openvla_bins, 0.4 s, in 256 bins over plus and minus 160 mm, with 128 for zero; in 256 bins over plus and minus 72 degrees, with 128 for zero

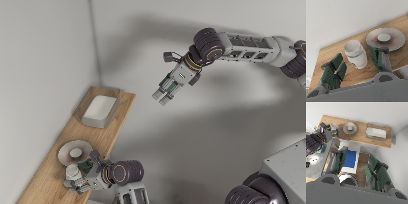R 36 -33 1176, -54 57 62, 32 -54 78, 60. L -256 253 1222, -78 18 60, 39 -61 69, 74. Camera 1054, 0 -74 -67

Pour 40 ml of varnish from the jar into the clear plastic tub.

128 128 128 128 128 128 137 166 110 85 125 140 128 170
